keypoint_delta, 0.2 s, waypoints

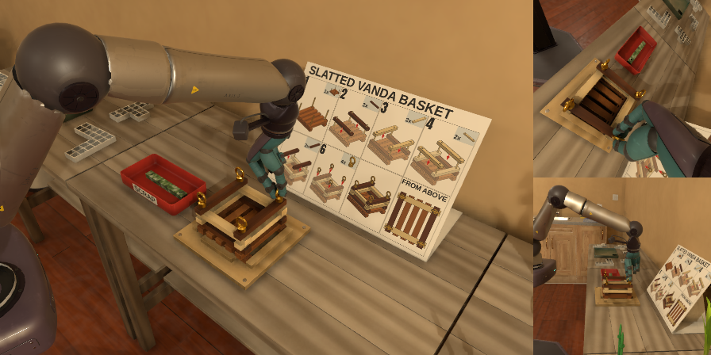R 17 555 677, 37 89 -26, -66 45 61, 6, tips 15 34 125, 24 53 126, 6 57 126, -10 40 66, -22 39 59. Base. Camera 672, 0 61 79, 100 1 0

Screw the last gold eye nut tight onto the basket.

R531502522428503454456497458t502518493i498494496m500492496r500500495l501501497 B500500500
